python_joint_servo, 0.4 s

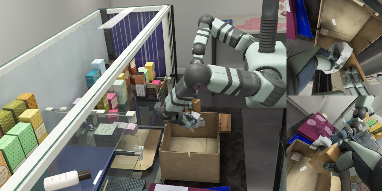R joints 118 34 62 131 28 6 -63, 370 3 370, -2 10 -100, 37 93 8, 38, tips 15 13 104, 18 64 106, 3 63 105, -10 62 103. L joints 120 25 20 104 -14 -54 85, 379 56 345, -40 -92 -5, 29 -18 94, 0, tips 7 -39 102, 18 -39 104, 3 -46 109, -10 -38 103. Torso joints 823. Base. Camera 269 1230 1093, 24 -85 -46, -97 -21 -11
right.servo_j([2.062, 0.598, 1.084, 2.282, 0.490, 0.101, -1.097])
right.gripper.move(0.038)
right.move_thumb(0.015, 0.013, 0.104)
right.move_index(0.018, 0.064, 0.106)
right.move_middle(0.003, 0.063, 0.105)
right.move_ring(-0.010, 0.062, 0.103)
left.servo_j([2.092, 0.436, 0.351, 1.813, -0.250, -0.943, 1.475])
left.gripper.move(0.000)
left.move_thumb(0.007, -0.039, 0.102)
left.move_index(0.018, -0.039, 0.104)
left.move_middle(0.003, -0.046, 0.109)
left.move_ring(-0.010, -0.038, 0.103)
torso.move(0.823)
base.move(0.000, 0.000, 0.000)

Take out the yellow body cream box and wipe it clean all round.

right.servo_j([2.063, 0.599, 1.083, 2.280, 0.487, 0.093, -1.108])
right.gripper.move(0.023)
right.move_thumb(0.016, 0.046, 0.094)
right.move_index(0.017, 0.043, 0.101)
right.move_middle(0.003, 0.053, 0.103)
right.move_ring(-0.010, 0.058, 0.102)
left.servo_j([2.094, 0.434, 0.349, 1.816, -0.248, -0.940, 1.472])
left.move_thumb(0.016, -0.064, 0.089)
left.move_index(0.015, -0.024, 0.096)
left.move_middle(0.004, -0.029, 0.099)
left.move_ring(-0.010, -0.038, 0.102)
